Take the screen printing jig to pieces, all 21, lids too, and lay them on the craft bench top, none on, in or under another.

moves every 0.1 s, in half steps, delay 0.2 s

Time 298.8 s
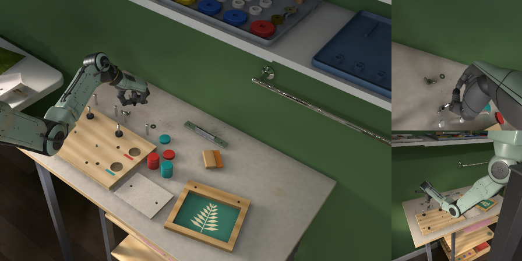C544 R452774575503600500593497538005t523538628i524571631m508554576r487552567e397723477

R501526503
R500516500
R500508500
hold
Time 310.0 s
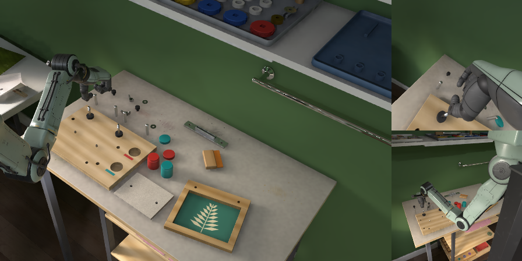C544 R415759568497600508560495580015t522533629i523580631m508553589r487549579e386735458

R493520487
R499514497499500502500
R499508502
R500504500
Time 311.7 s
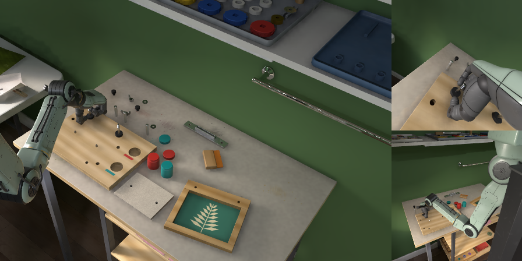C544 R411779560495600508560496580022t522528629i522585631m508553590r487549579e383739446

hold
Rt500504500i501496500
R500502500t500505500i501494500
hold
Ri500494500
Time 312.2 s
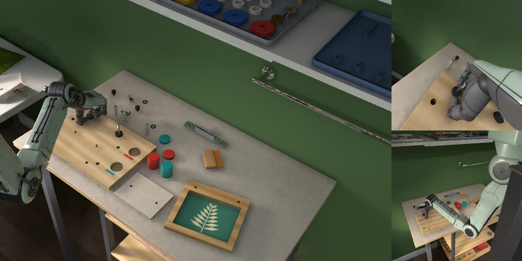C544 R411780560495600508560496580021t522528629i522584631m508553590r487549579e383739445

R500502500i500494500
Rt500502500i501494499
Rt500499500i500498499
Rt501502499i501496498m500500497r500500498
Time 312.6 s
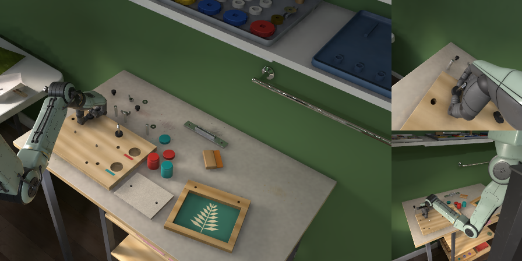C544 R411780560495600508560496580013t522532629i523577631m508553590r487549579e383739445

Rt501505498i501494497m500499496r500500496
Ri501494497m500500496
Rt500507498i501491497m500500496r500500497
R498498499t500505498i501492497m500500496r500500497
R498492499t500502499i501494498m500500496r500500497
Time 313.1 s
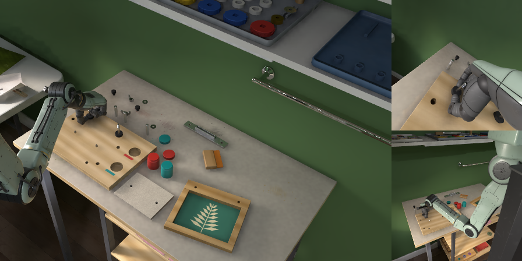C544 R411780560495600508560496580011t523534628i523576631m508552586r487549576e383739445

R500484500i501495498m500500496r500501497
R500470500m500500496r500501497
R498460499t499501499m500501498
R498452499r500501498
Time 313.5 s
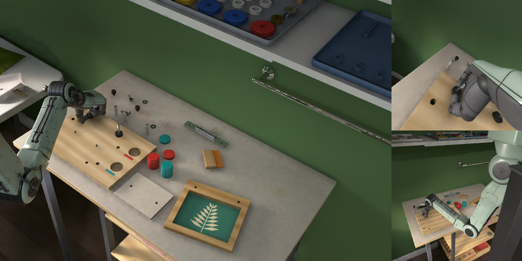C544 R411777560495600508560496580011t523535628i523576631m508553580r487549572e383739446

R498452499r500501499
R500458500
R500466500
R500480500
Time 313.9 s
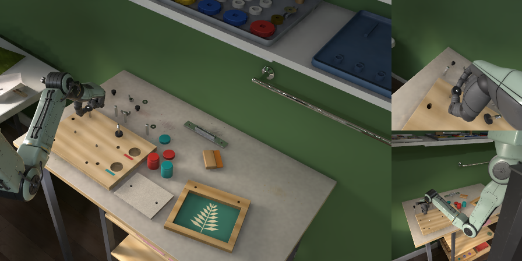C544 R411768560495600508560496580012t522534628i523577631m508553579r487550570e384739447

hold
hold
hold
hold
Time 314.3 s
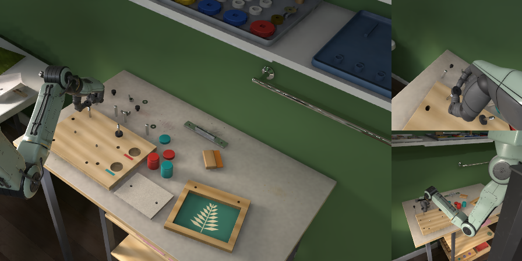C544 R411764560495600508560496580012t522534628i523576631m508553579r487551569e384738449

R523500507
R550502516m500500501r500500501
R572506525
R588512532t500501499
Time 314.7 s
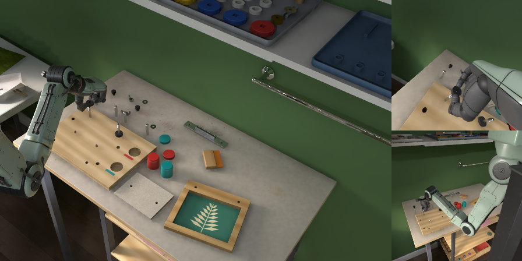C544 R414764561496600508560496580012t522534628i523576631m508553579r487551569e385738450

R598512535t500502499i501494498
R599514531m500500499r500500499
R597516531t500503499i501494497m500500498
R597518533t500504498i501493497m500500497r500501498
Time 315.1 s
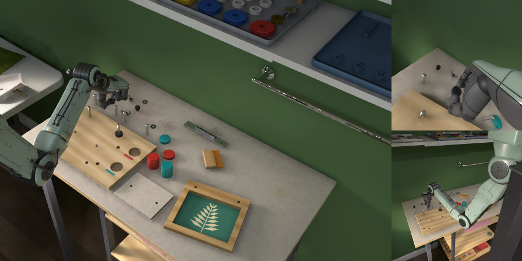C544 R434766568495600508560497580012t522534629i524576631m508553579r487551570e392734458

R595526532
R591536531
R579546529r500500499
R564552524
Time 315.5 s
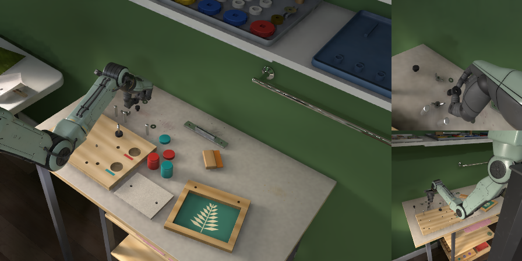C544 R455772575495600507560497580011t522534629i523576631m508553576r487552568e403728467

R539548516
R517538507
R504526501
R500516500
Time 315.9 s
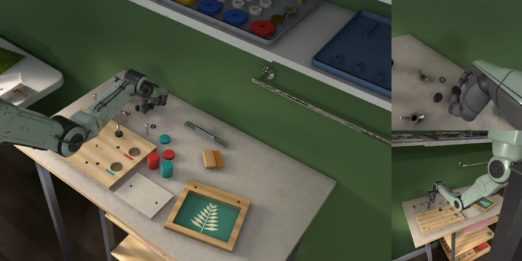C544 R467782580494600507560497580011t522534629i523576631m508553576r487551568e411720475

hold
R500502500t500501499i501496498r500500501
Rt500500499i501496499m500500502r500499502
Rm500500503r500499503
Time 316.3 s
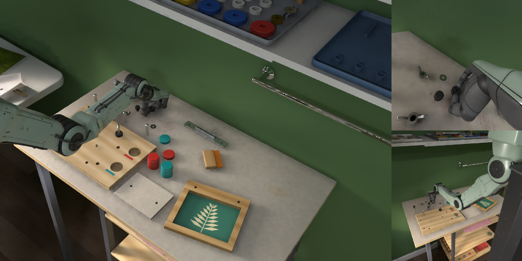C544 R468785580495600508560496580011t523535629i523576631m508553576r487551568e412720475

Ri501497499
Rt500501500i500499500m500500499r500500499
R500500500i500501500m500500497r500501498
Rt500499500m500500498
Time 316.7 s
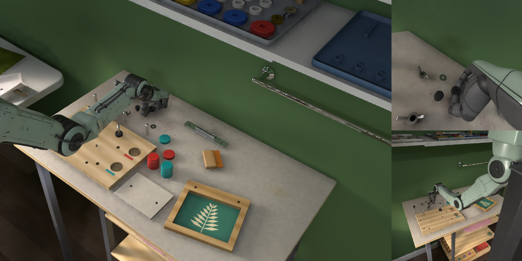C544 R468785580495600508560496580012t523534628i524576631m508553579r487550570e412720475

R499500502i500501500
Rt500498500
R500494500t500497500i499503499
R499480497t500492501i498509499m500499504r500499503
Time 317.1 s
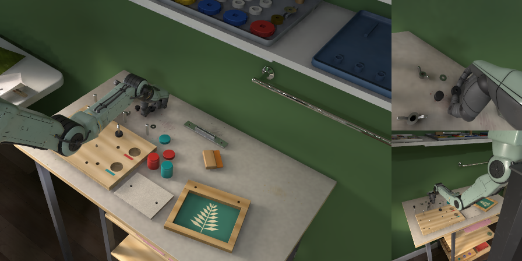C544 R468785580495600508560496580014t523532628i524578631m508553577r487551568e412720475

R493464489t500494500i499507499m500500507r500498506
R482458471t500498500m500499508r500499506
R473460454m500500507r500499506
R464460440m500500505r500499505
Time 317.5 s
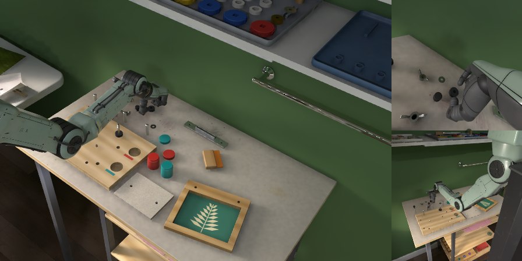C544 R467780578496600508560496580024t523526629i522585630m508553582r487550573e411721474

R460460435m500500504r500499504
R457460430t500501500
R456462427
R452464426
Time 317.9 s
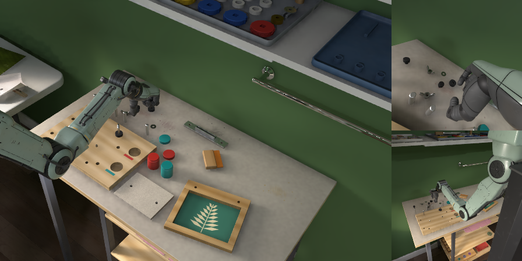C544 R458770565496600509560495580023t523527629i522586630m508552589r487549579e404730462

R450464425
R453466429
R457472432
R466488443
